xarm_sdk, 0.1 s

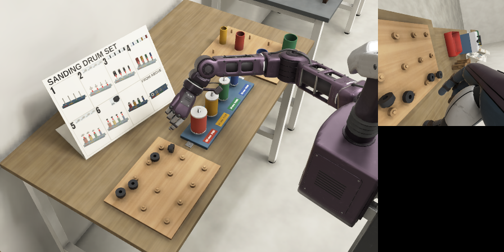R 564 46 145, 44 23 -87, -46 89 0, 28, tips 13 11 104, 13 67 106, 5 37 62, -8 34 55, -18 34 49. Base. Camera -70 662 1107, 45 -49 -74, -74 -67 0
arm.set_servo_cartesian([564.0, 45.7, 145.2, 180.0, 30.0, -152.4])
arm.set_gripper_position(294)
arm.move_thumb(12.6, 11.4, 104.2)
arm.move_index(12.9, 66.7, 105.6)
arm.move_middle(5.2, 36.8, 62.1)
arm.move_ring(-8.4, 33.6, 55.2)
arm.move_little(-18.4, 33.6, 49.1)
base.move(0.0, 0.0, 0.0)

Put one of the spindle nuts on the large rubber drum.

arm.set_servo_cartesian([565.7, 58.4, 94.3, 180.0, 30.1, -152.4])
arm.set_gripper_position(295)
arm.move_thumb(12.7, 11.1, 104.2)
arm.move_index(13.0, 66.9, 105.6)
arm.move_middle(5.2, 36.8, 62.2)
arm.move_ring(-8.4, 33.5, 55.2)
arm.move_little(-18.1, 33.9, 48.6)
base.move(0.2, 0.0, 0.0)
